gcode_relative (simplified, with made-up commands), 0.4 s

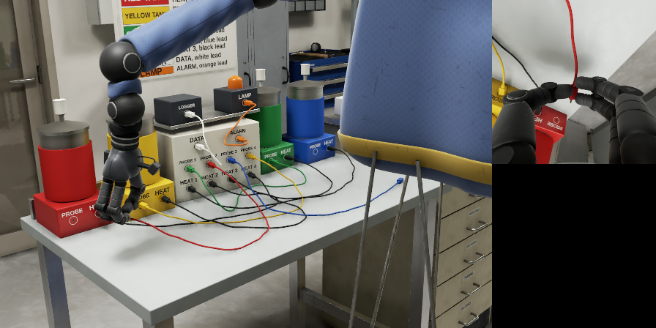R 745 140 93, 19 1 -98, -31 95 -5, 2, tips 0 -13 157, 15 11 160, -15 12 160. Base. Camera -270 896 575, 62 -73 -28, -77 -64 -3

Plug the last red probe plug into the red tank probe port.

G91 G1 X54.1 Y14.2 Z-12.3 A-0.2 B-0.1 C-11.1 S0.0
